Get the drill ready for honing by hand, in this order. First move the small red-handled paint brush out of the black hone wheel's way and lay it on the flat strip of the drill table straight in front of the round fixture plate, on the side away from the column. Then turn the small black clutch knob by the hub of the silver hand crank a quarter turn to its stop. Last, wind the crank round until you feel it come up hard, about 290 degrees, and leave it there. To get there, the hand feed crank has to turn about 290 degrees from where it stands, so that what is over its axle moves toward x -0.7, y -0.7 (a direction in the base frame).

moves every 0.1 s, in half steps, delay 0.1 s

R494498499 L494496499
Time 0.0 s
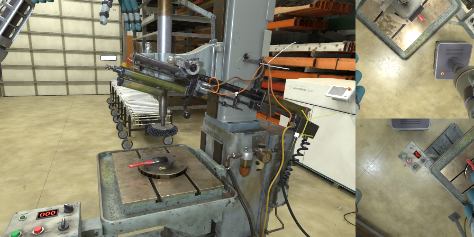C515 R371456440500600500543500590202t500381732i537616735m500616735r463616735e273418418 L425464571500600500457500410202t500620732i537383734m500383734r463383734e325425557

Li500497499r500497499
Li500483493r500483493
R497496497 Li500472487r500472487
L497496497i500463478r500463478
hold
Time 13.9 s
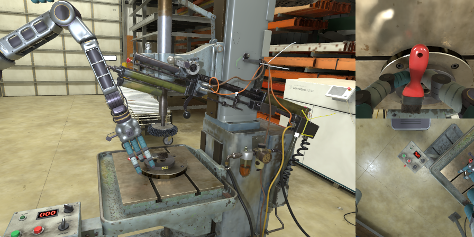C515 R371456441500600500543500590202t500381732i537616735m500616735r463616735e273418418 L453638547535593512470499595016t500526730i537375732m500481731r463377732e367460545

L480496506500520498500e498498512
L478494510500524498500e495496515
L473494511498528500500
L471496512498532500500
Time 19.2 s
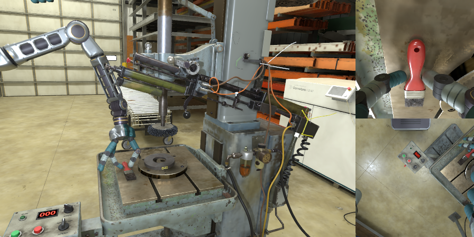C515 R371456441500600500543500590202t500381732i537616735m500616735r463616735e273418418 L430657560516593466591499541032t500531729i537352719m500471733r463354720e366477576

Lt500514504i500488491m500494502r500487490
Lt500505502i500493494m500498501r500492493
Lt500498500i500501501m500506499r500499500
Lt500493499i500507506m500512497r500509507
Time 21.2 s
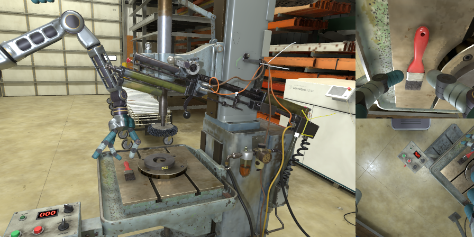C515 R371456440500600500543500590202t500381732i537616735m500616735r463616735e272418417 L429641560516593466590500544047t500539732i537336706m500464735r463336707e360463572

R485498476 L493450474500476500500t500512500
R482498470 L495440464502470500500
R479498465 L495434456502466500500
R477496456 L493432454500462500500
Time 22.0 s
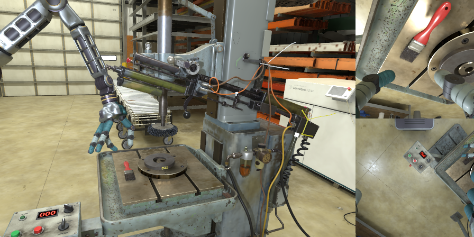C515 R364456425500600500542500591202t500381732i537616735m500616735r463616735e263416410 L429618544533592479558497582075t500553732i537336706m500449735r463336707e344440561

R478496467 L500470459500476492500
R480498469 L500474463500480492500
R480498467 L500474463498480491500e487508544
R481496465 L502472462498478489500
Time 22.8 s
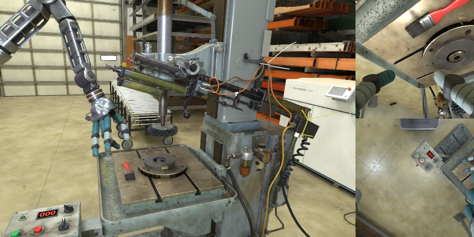C515 R356456409500600500542500591202t500381732i537616735m500616735r463616735e254415405 L432606525553585498517492598075t500553732i537336706m500449735r463336707e340440570

R473498453 L513472431496468479500
R476496458 L513476431494470478500
R479496463 L515476432494470478500
R482496470 L516476434492472478500
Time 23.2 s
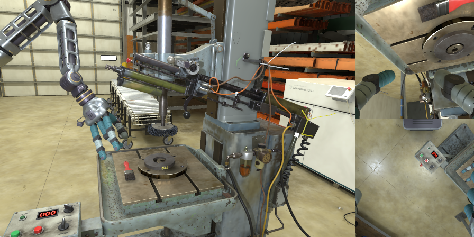C515 R352456400500600501542499591202t500381732i537616735m500616735r463616735e250415403 L436600512564576510491495599075t500553732i537336706m500449735r463336707e349446564

R485498474 L515476432492472478500
R486498481 L515474432488472477500
R489498485 L516472432488474477500
L518472434487476477500
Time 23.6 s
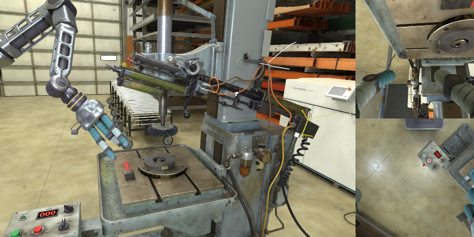C515 R350456396500600500543500590202t500381732i537616735m500616735r463616735e248415402 L440595500572567518471505596075t500553732i537336706m500449735r463336707e360453554

L519470439485476476500
L519468441483476474500
L518464443483478474500
L520464445483480476500
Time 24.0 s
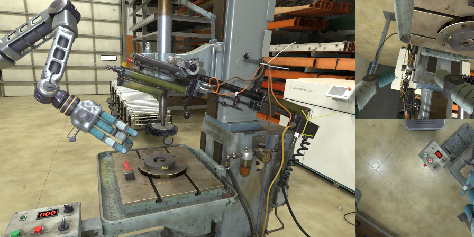C515 R350456395500600500543500590202t500381732i537616735m500616735r463616735e248415402 L445589487579557525456523587075t500553732i537336706m500449735r463336707e367460542

L523460448481482475500e528536457
L525456450479482475500
L522452454479484475500
L521448457479486473500
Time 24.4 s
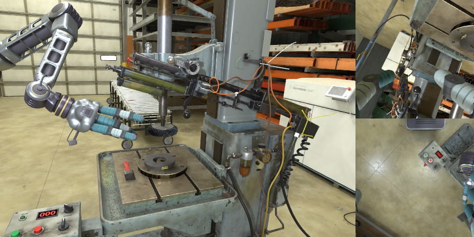C515 R350456395500600500543500590202t500381732i537616735m500616735r463616735e248415402 L451579475584546529449547572075t500553732i537336706m500449735r463336707e372466534

L522442462477486473500
L522438464475486472500
L525432469475486472500e507512477
L526426475477488473500e505508485
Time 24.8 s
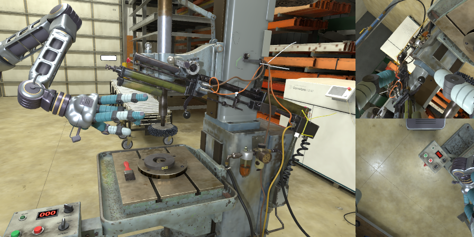C515 R350456395500600500543500590202t500381732i537616735m500616735r463616735e248415402 L457565467588534532453569555075t500553732i537336706m500449735r463336707e373468528

R496498501 L526422483477490475500e500502490
L527416487475490472500e497494493
L526414493475490472500e497494495
L526408493475492472500e497492497
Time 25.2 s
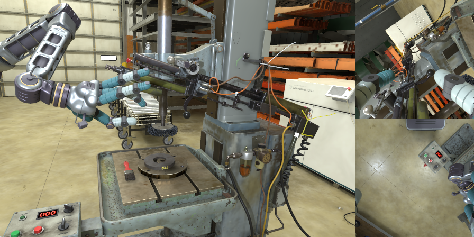C515 R350456395500600500543500590202t500381732i537616735m500616735r463616735e248415402 L463550464590525534462584539075t500553732i537336706m500449735r463336707e372466527

L527404498475492472500e494492499
L529400500475490472500e495490497
L526402501477490473500e487478485
L520412500481492475500e480470479
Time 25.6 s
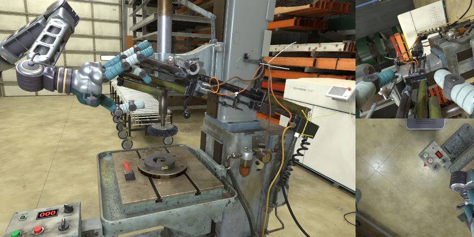C515 R350456395500600500543500590202t500381732i537616735m500616735r463616735e247414402 L469530464591514538477596519075t500553732i537336706m500449735r463336707e369462526

L514426501484494480500e485478485
L510444502487496485500
L507462504492498490500
L503482505497500493500
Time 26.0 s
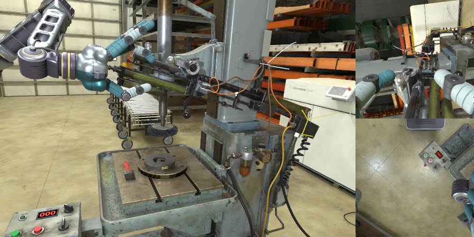C515 R350456395500600500543500590202t500381732i537616735m500616735r463616735e247414402 L473515464591508541489599505075t500553732i537336706m500449735r463336707e367458525

L500492502
L496496501500500498500
hold
hold
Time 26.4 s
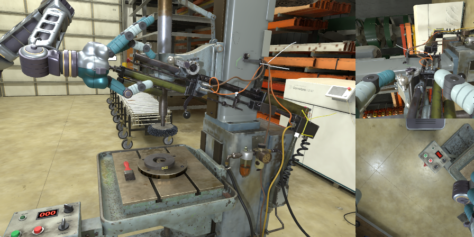C515 R350456395500600500543500590202t500381732i537616735m500616735r463616735e248414402 L473515464591506541491599505075t500553732i537336706m500449735r463336707e367458525

hold
R496494501
R493494503
hold
hold
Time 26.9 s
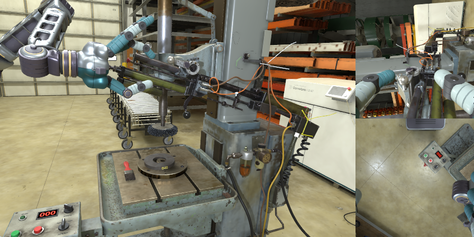C515 R349456395500600500543500590202t500381732i537616735m500616735r463616735e247414402 L473515464591506541491599505075t500553732i537336706m500449735r463336707e367458525

L498496502
hold
L503496503t500495500m500505500
L511496506500498498500t500489500m500511500
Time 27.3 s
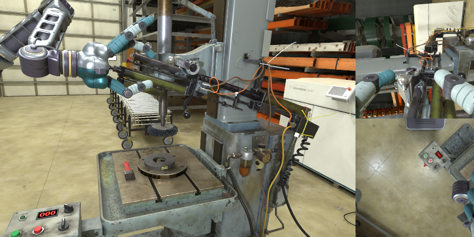C515 R349456395500600500543500590202t500381732i537616735m500616735r463616735e247414402 L473515465591506541491599505074t500552732i537336706m500450735r463336707e367458525

L523496509499494494500t500495499i500502502m500507499r500502501
L534496511500492492500t500499500i500500501m500501500r500500499e509516467
L547496518500490490500t500496500m500503500r500499499e509518459
L555492522501488488500t500493499i500503502m500510498r500501501
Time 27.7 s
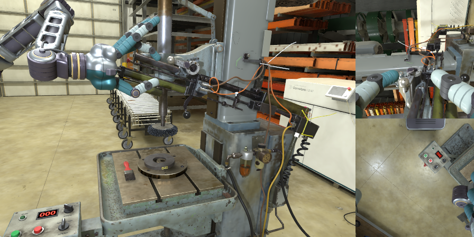C515 R349456395500600500543500590202t500381732i537616735m500616735r463616735e247414402 L481514467588501547496600505061t500546732i537335706m500457735r463337707e368461519

L562494527499486485500t500499500i500501500m500501500r500499500e519540459
L565494530499486485500t500499500i500498498m500502500e515538450
L565494532501486484500t500491498i500497497m500511497r500505504e518546453
L563494532501488484500t500499500i500493494m500500501r500501500
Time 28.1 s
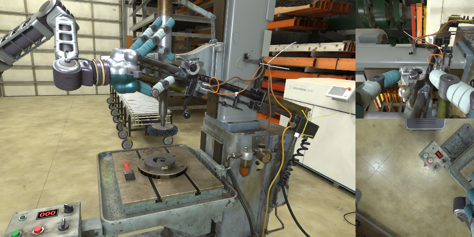C515 R349456395500600500543500590202t500381732i537616735m500616735r463616735e247415402 L497513475580492559507600505044t500539731i537343713m500467733r463340711e372469510

L560496537501488484500t500496499i500495496m500504499r500500499e522556462
L556494543501488484500t500503501i500494494m500494502r500496497e516552452
L548492543501488484500i500497497m500496501r500496497e513552458
L536492540501490486500r500496496
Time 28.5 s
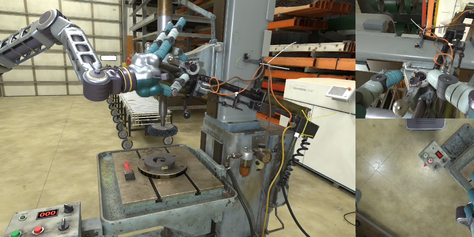C515 R349456395500600500543500590202t500381732i537616735m500616735r463616735e247415402 L508513483572484567516598507049t500540731i537337708m500463734r463342713e376480501

L525494536502492488500r500494494
R496496501 L516496530502496492500r500495495
L508496520501498494500
L500496510
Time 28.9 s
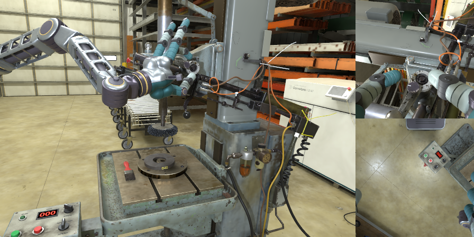C515 R349456395500600500543500590202t500381732i537616735m500616735r463616735e247415402 L512512490567479571522597508051t500541732i537336707m500461735r463337707e378487498

hold
hold
hold
L496494507t500496500m500505500
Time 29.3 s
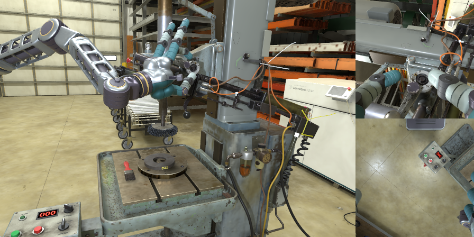C515 R349456395500600500543500590202t500381732i537616735m500616735r463616735e247415402 L512512490567478571523597508051t500541732i537336707m500462735r463337707e378487499

L495494513t500496499i500502502m500508498r500502502
L492494521t500499500i500499500m500502500r500499500
L489494524t500498500i500501500m500504499r500500501
L487494530t500491498i500504504m500513497r500506505
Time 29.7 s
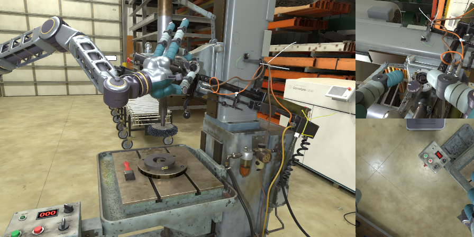C515 R349456395500600500543500590202t500381732i537616735m500616735r463616735e247415402 L511512493568478570523597509044t500538731i537336707m500466734r463336706e377484502

L489494530t500500501i500500499m500501500r500501500
L490496527t500494499i500499499m500508498r500501500
L492494519t500503501i500495496m500492502r500492493
L493494513r500491492
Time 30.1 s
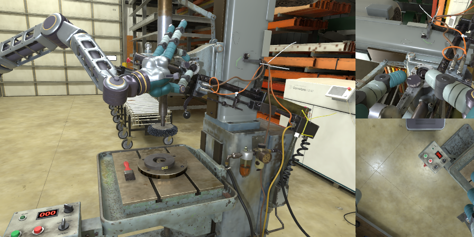C515 R349456395500600500543500590202t500381732i537616735m500616735r463616735e247415402 L509511499568478570523597508035t500534731i537336707m500471733r463343713e377480506

L494496507m500493502
hold
L498494502500500500500r500494494
hold
hold
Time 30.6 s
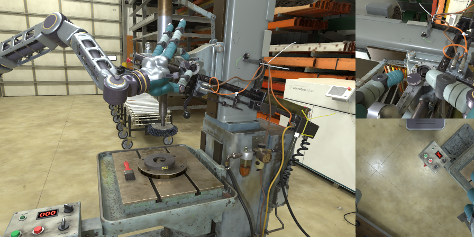C515 R349456395500600500543500590202t500381732i537616735m500616735r463616735e247415402 L509511500568478570522597508041t500536731i537337708m500467734r463340710e377480507

L496496501r500494494
hold
Lt500498500m500502500r500496496
L494496501i500500499m500504499r500496497
L492496500t500499500i500499499m500502500r500495496
Lt500494500m500506500
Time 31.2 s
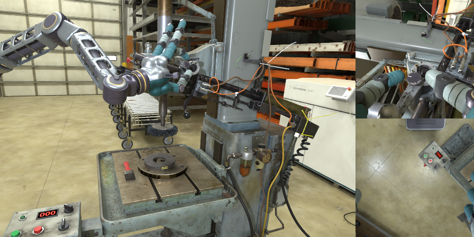C515 R349456395500600500543500590202t500381732i537616735m500616735r463616735e247415402 L509512500568478570522597508037t500535731i537340711m500469734r463338709e377479507

Lt500489501m500510501
hold
Lt500497499i500498498m500505498r500499499
Lt500496497i500503503m500510495r500504503
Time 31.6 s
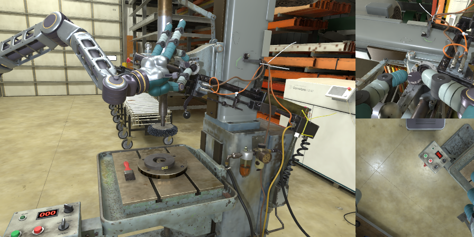C515 R349456395500600500543500590202t500381732i537616735m500616735r463616735e247415402 L508511500568478570522597508025t500528733i537338709m500475736r463338709e377479507

Lt500492496i500509507m500516493r500509507
Li500512510m500515494r500512509
Lt500491497i500510508m500515495r500508506
Li500510507r500504503
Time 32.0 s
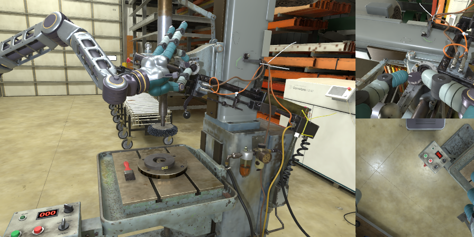C515 R349456395500600500543500590202t500381732i537616735m500616735r463616735e247415402 L509511500568478570522597508023t500528731i537349718m500476734r463357723e377479507

Li500508506
Lr500499499
Li500506504
Li500502501
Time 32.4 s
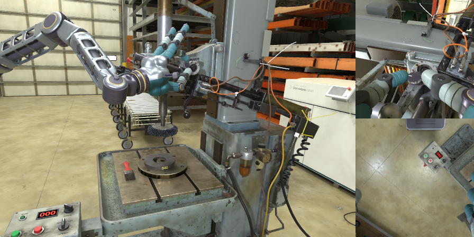C515 R349456395500600500543500590202t500381732i537616735m500616735r463616735e247415402 L509511500568478570522597508023t500528731i537359725m500476734r463361726e377479507

hold
Li500501501r500496497
L496496499497500505500i500504502
L496496501496500511500
L496494501494500517500i500501500
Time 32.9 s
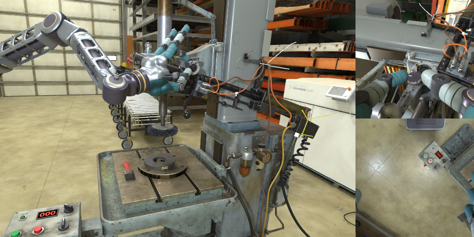C515 R349456395500600500543500590202t500381732i537616735m500616735r463616735e247415402 L509511500568481571520598507023t500527731i537362727m500476734r463364728e376477508

L496492501492500521500i500503502
L496492501492500521500i500505503e497484514
L496492499492500519500
L498492500495500515500i500501500
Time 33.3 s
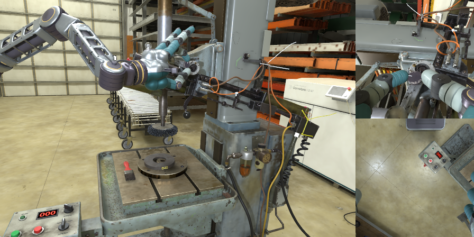C515 R349456395500600500543500590202t500381732i537616735m500616735r463616735e247414402 L509511500570496571504600502023t500527731i537367729m500476734r463365728e374472512

L496494499496500509500i500501500
L496494499497500503500
Li500503501
Li500504502
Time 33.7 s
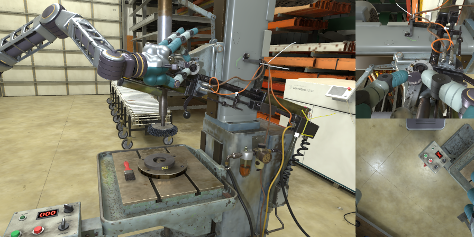C515 R349456395500600500543500590202t500381732i537616735m500616735r463616735e247414402 L509511500570500571500600500023t500527731i537368729m500476734r463365728e373471512

hold
L496496499500500502500i500504502
L496494499499500506500
L498494500496500511500
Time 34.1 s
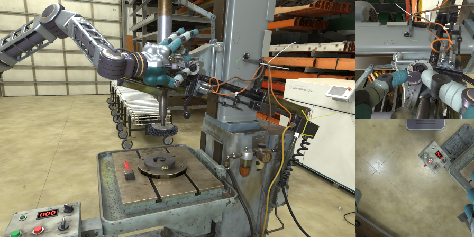C515 R349456395500600500543500590202t500381732i537616735m500616735r463616735e247414402 L509511500570503571497600500023t500527731i537373732m500476734r463365728e373470513

L498492500492500519500
L498490502491500523500
L498490502490500527500
L498490500490500527500
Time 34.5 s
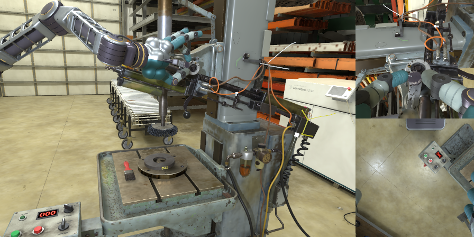C515 R349456395500600500543500590202t500381732i537616735m500616735r463616735e247414402 L509510500568517571482598494023t500527731i537373732m500476734r463365729e372467514

L498490500490502527500
L498490502488502526500
L500490502489500524500
L500490502491500525500
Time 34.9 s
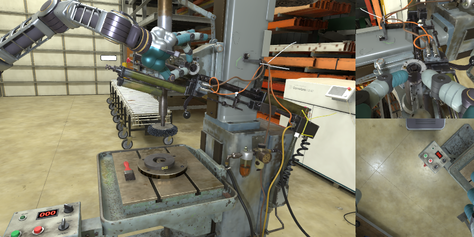C515 R349456395500600500543500590202t500381732i537616735m500616735r463616735e247414402 L509510500563536569463592487023t500528731i537374732m500476734r463365729e371466515

L500492500491500523500
L500492500492500521500
L500492500495500515500
L500494500496500511500
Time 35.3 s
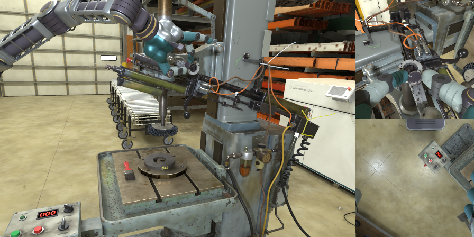C515 R349456396500600500543500590202t500381732i537616735m500616735r463616735e247414402 L509510500555551566447582481023t500528731i537374732m500476734r463365729e372468511

L500494502498500508500
L500496502499502504500
L498496500
hold
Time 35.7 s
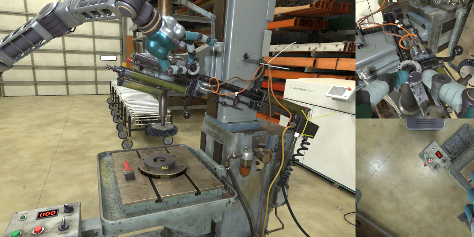C515 R349456395500600500543500590202t500381732i537616735m500616735r463616735e247414402 L509509500553554565444580480023t500528731i537374732m500477734r463365729e372469510

hold
hold
Lt500493498i500501500m500510497r500495497
Lt500498499m500504499r500498499
Lt500501500i500499500m500499500r500499500
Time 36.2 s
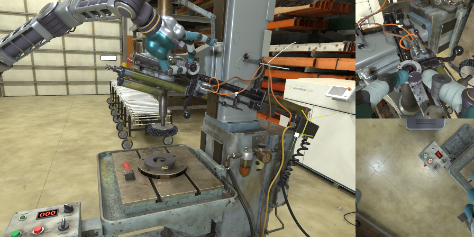C515 R349456395500600500543500590202t500381732i537616735m500616735r463616735e247414402 L509509500554553565444580480024t500528732i537375732m500476734r463364728e372469510

Lt500501500i500499500m500499500
Lt500501500m500498500
Lt500502500m500498500r500502501
Lt500506500i500490494m500493500r500493496
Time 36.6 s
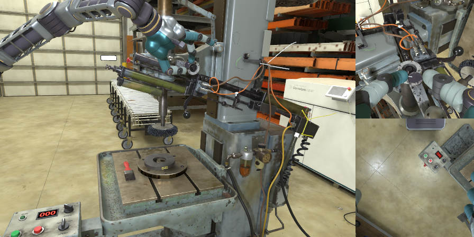C515 R349456395500600500543500590202t500381732i537616735m500616735r463616735e247414402 L510510500554553565444581481028t500530732i537373732m500474734r463365728e372469510

Lt500507500i500479488r500482488
Lt500504500i500478487r500484489
Lt500501500i500479486r500482485
Li500483487m500499500r500488490
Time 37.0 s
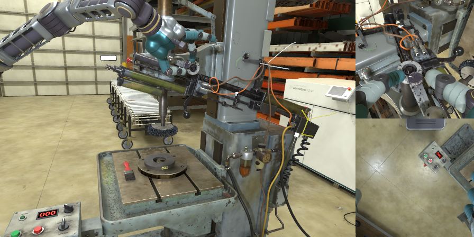C515 R349456395500600500543500590202t500381732i537616735m500616735r463616735e247414402 L510509500554553565444581481040t500536732i537350718m500468734r463349718e372469510

L496496501501500494500i500487489r500488490
L494498501504500489500i500492493
L494500501508500481500i500496496e501500513
L492500500509500475500r500494495
